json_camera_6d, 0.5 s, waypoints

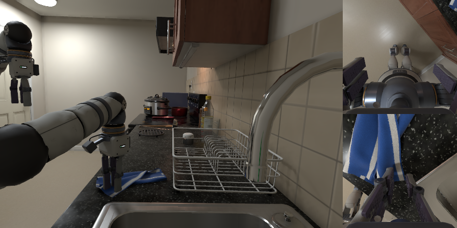R -167 202 559, -3 99 13, 76 10 -64, 24. L -495 -31 641, -3 99 13, 73 11 -68, 120. Camera 1221, 3 -99 -13
{"right": {"position": [-0.167, 0.202, 0.559], "rotation": [0.646, -0.080, 0.759, 0.763, 0.105, -0.638], "gripper": 0.024}, "left": {"position": [-0.495, -0.031, 0.641], "rotation": [0.687, -0.072, 0.723, 0.726, 0.108, -0.679], "gripper": 0.120}}

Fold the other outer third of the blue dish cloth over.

{"right": {"position": [-0.170, 0.223, 0.560], "rotation": [0.633, -0.077, 0.770, 0.773, 0.107, -0.625], "gripper": 0.024}, "left": {"position": [-0.495, -0.031, 0.641], "rotation": [0.687, -0.071, 0.723, 0.726, 0.109, -0.679], "gripper": 0.120}}
